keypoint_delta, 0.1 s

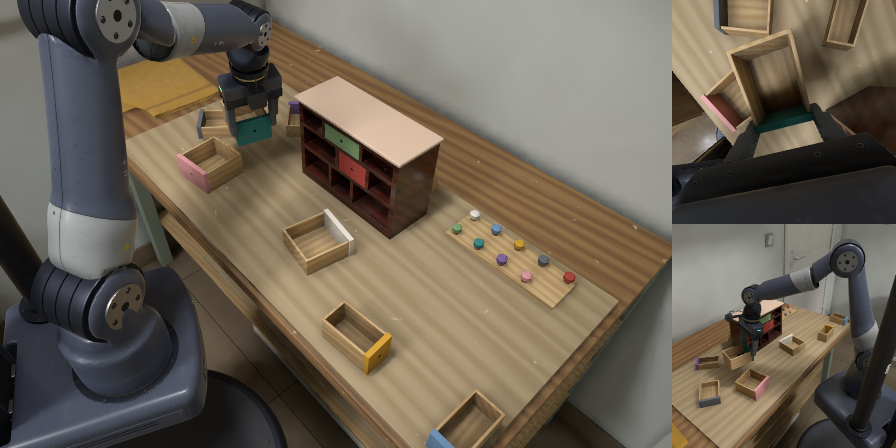R -162 605 865, -7 98 16, 89 -1 45, 73. Base. Camera 747, 1 72 69, 100 -1 0

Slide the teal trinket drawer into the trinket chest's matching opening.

R476488452512498534511500474
